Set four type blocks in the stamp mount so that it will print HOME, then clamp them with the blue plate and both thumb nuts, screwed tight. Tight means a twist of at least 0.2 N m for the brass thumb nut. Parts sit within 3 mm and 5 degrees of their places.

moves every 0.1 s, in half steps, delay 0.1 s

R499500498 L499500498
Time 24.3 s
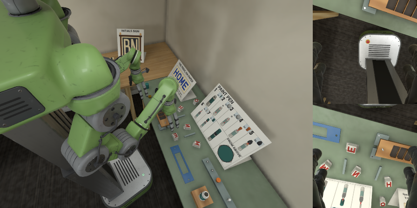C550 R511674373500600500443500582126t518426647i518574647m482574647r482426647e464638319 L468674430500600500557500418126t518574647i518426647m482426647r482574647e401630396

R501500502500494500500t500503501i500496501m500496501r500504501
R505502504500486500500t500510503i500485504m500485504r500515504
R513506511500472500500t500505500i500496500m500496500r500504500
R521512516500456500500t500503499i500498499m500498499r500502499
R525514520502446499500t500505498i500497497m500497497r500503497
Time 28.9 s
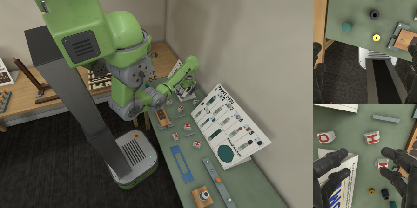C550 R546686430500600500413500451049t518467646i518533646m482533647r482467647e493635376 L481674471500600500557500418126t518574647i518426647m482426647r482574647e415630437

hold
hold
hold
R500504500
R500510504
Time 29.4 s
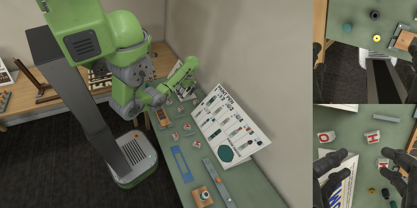C550 R546686430500600500413500451049t518467646i518533646m482533647r482467647e493635376 L481674471500600500557500418126t518574647i518426647m482426647r482574647e415630437

R501510506
R500510504
hold
hold
R496498498
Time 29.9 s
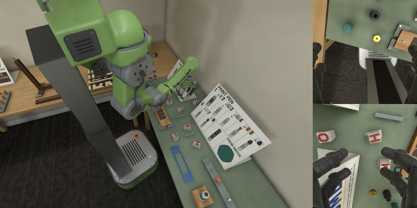C550 R546688432500600500413500451049t518467646i518533646m482533647r482467647e493636376 L481674471500600500557500418126t518574647i518426647m482426647r482574647e415630437

hold
R503498501
R516496505500502500500
R534494508500504500500
R561490514499506498500
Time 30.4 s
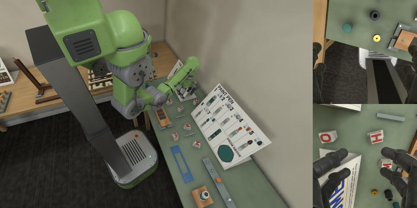C550 R549688432500600500412500452049t518467646i518533646m482533647r482467647e494636377 L481674471500600500557500418126t518574647i518426647m482426647r482574647e415630437

R583486520
R583494529500486500500
R573506535500462500500
R556518542502432499500
R543530547503410498500
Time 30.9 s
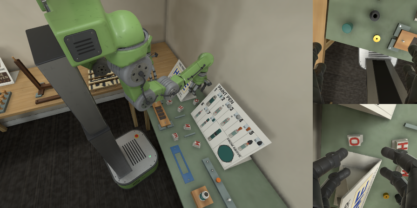C550 R569688440499600499422499437050t518467646i518533646m482533647r482467647e510629388 L481674471500600500557500418126t518574647i518426647m482426647r482574647e415630437

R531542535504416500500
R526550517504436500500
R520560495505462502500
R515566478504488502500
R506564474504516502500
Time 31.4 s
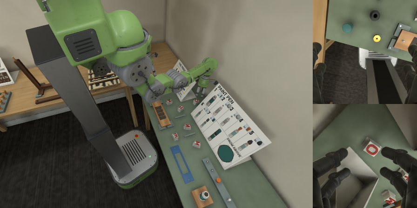C550 R577701445497600501469500405050t518467646i518533646m482533647r482467647e520625396 L481674471500600500557500418126t518574647i518426647m482426647r482574647e415630437

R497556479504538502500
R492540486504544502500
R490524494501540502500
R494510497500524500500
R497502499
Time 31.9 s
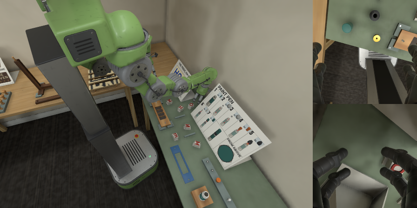C550 R577713441495600504441500419050t518467646i518533646m482533647r482467647e521629393 L481674471500600500557500418126t518574647i518426647m482426647r482574647e415630437

hold
hold
R502490499499486498500
R506482499500470496500
R511470503499458494500
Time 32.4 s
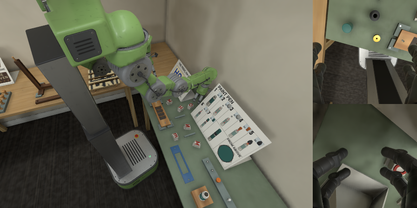C550 R577712441496600503445500416050t518467646i518533646m482533647r482467647e521629393 L481674471500600500557500418126t518574647i518426647m482426647r482574647e415630437

R510458506498458492500
R495450516499484494500
R478448522498514497500
R470448524497536499500
R467456519498550501500
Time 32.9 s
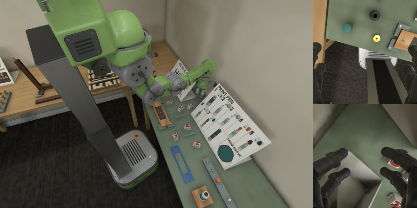C550 R576700445500600501456502410050t518467646i518533646m482533647r482467647e518628394 L481674471500600500557500418126t518574647i518426647m482426647r482574647e415630437

R469478499498566501500
R472502475499582503500
R473520456499596503500
R473532444499598503500
R471538450500570500500
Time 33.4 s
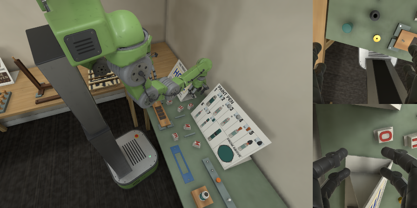C550 R568699441500600501407500463050t518467646i518533646m482533647r482467647e511633390 L481674471500600500557500418126t518574647i518426647m482426647r482574647e415630437

R469540462500530500500i500499500m500499500r500501500
R467542482498474501500t500501500
R467542498498430501500
R472532504500428500500
R480520502502448499500
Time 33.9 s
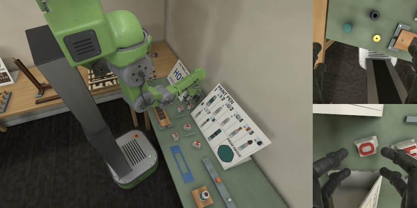C550 R560710435500600500411500454048t518468646i518532646m482532647r482468647e504640383 L481674471500600500557500418126t518574647i518426647m482426647r482574647e415630437

R488510500502474499500
R496502500500492500500
hold
R499498498
hold
R499504498
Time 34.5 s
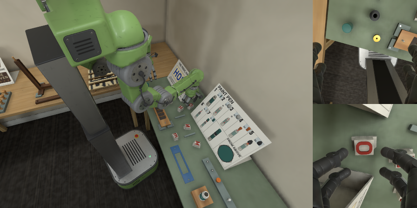C550 R558712435500600500420500439048t518468646i518532646m482532647r482468647e502640383 L481674471500600500557500418126t518574647i518426647m482426647r482574647e415630437

R499510498i500499500m500499500r500501500
R499520498t500501500
R500526500
R497524499
R499514498t500502500i500498500m500497500r500503500
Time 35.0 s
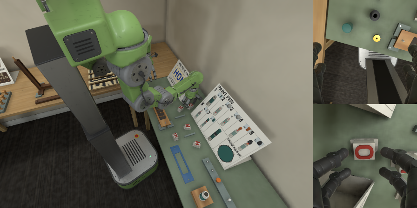C550 R558717435499600500420500440047t518469646i518531646m482531647r482469647e503641383 L481674471500600500557500418126t518574647i518426647m482426647r482574647e415630437

R499506498t500508500i500492500m500491500r500509500
Rt500506500i500495500m500495500r500505500
Rt500508498i500489497m500488497r500512497
Rt500501500i500499500m500498500r500502500
Rt500504500i500496500m500496500r500504500
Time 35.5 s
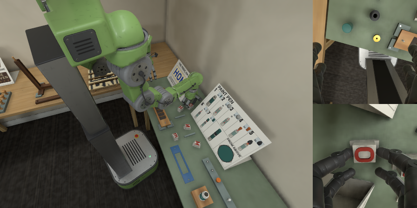C550 R558718435500600500420500440031t518476646i518523645m482522646r482478646e503641383 L481674471500600500557500418126t518574647i518426647m482426647r482574647e415630437

Rt500506499i500492498m500492498r500508498
Rt500517494i500476491m500476490r500524490
Rt500525488i500464481m500466481r500534481
Ri500465482m500473485r500527485
Rt500525490i500466485m500483492r500517492
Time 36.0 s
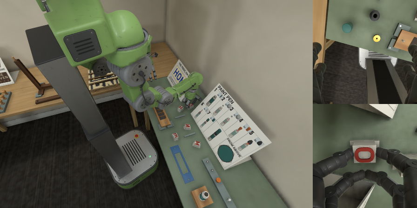C550 R558718435500600500420500440027t518479645i518521645m482505639r482495639e503641383 L481674471500600500557500418126t518574647i518426647m482426647r482574647e415630437

R499490498t500522491i500468486m500486494r500514494
R497478499499502498500t500521492i500470488m500487495r500513495
R491462500499516498500t500518493i500472489m500489495r500511495
R484450500500536500500t500516495i500476491m500492497r500508497
R473440501500560500500t500514496i500479493m500495498r500505498
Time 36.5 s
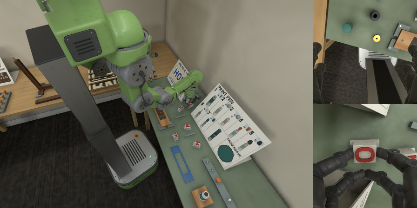C550 R557713435500600500415500447027t518479646i518522646m482506641r482494641e502641382 L481674471500600500557500418126t518574647i518426647m482426647r482574647e415630437

R465436504500582500500t500513496i500481494m500497499r500503499
R459436505501594502500t500511496i500484495m500499500r500501500
R456436504501598502500t500508497i500488496m500503501r500497501
R458436503499598503500t500506498i500491498m500505502r500495502e484488495 Le500502500
R458440503499598503500t500505498i500493498m500507502r500493502
